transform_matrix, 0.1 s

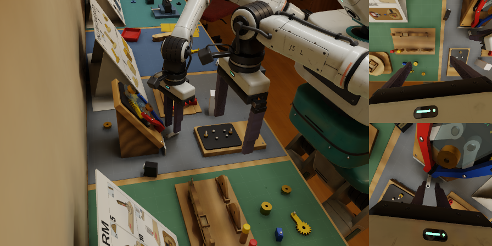R 490 -209 36, 0 1 -100, 34 -94 0, 30. L 439 39 208, 0 0 -100, 0 -100 0, 128. Base. Camera 780 531 700, -31 -71 -64, -93 37 5
right matrix: 0.941 0.339 0.003 0.490 0.339 -0.941 0.006 -0.209 0.005 -0.004 -1.000 0.036; gripper: 0.030
left matrix: 1.000 0.000 0.000 0.439 0.000 -1.000 0.000 0.039 0.000 0.000 -1.000 0.208; gripper: 0.128
base: 0.000 0.000 0.000

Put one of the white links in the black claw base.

right matrix: 0.940 0.340 0.003 0.490 0.340 -0.940 0.006 -0.209 0.005 -0.005 -1.000 0.036
left matrix: 1.000 0.000 0.000 0.439 0.000 -1.000 0.000 0.039 0.000 0.000 -1.000 0.190
